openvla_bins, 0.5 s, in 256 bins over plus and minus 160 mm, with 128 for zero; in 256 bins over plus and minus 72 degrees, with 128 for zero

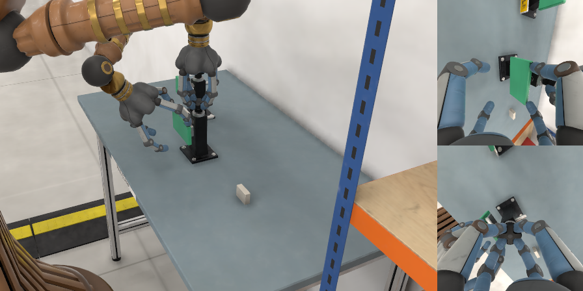R -60 -132 1461, -2 86 52, 67 40 -63, 25, tips 0 -22 179, 22 0 179, 0 23 178, -22 0 178. L -149 -57 1452, 59 49 65, 16 -85 50, 121, tips 0 70 179, 70 0 179, 0 -70 179, -70 0 178. Base. Camera 826, 2 -86 -52

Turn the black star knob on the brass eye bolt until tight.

128 128 128 128 128 128 43 128 115 132 143 130 134 129 140 132 114 131 133 128 128 128 128 128 128 156 128 128 127 128 128 128 128 128 128 128 128 129 128 128 128
